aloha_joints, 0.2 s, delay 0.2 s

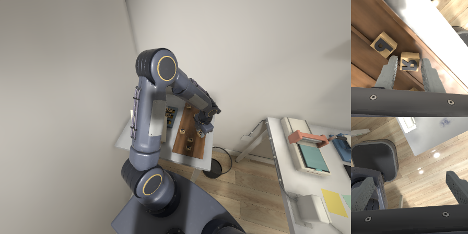R joints 33 -6 16 69 -19 110 -25, 296 -420 1234, 0 0 -100, 0 -100 0, 110. L joints -6 37 3 109 -34 42 7, 435 156 833, 0 1 -100, -47 -88 -1, 36. Torso joints 476. Base. Head 36 52. Camera 33 44 1483, 50 36 -79, 59 -81 0
[-0.103, 0.643, 0.052, 1.903, -0.588, 0.741, 0.123, 0.33, 0.576, -0.110, 0.278, 1.196, -0.324, 1.928, -0.430, 1.00, 0.476, 0.000, 0.000, 0.000, 0.630, 0.907]

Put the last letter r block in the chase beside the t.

[-0.098, 0.641, 0.054, 1.906, -0.587, 0.732, 0.120, 0.21, 0.576, -0.110, 0.278, 1.196, -0.324, 1.928, -0.430, 1.00, 0.476, 0.000, 0.000, 0.000, 0.628, 0.907]
